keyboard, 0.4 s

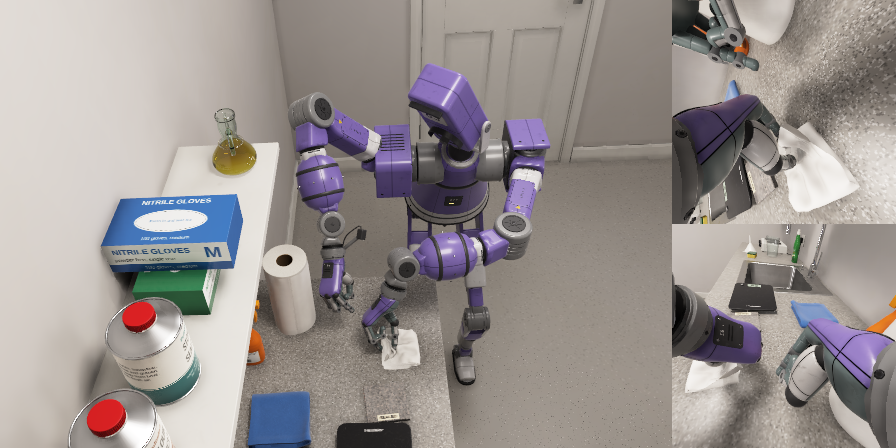R -57 1254 1023, 37 91 -19, -45 0 -89, 0, tips 21 44 80, 17 48 124, 6 44 74, -10 41 67. L 30 1310 949, 26 85 -46, 97 -24 11, 12, tips 15 -28 124, 15 -66 125, 7 -44 74, -10 -40 66. Camera 1342, -5 68 73, 100 7 0

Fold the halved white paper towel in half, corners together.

L> a3 r28 w13 j1
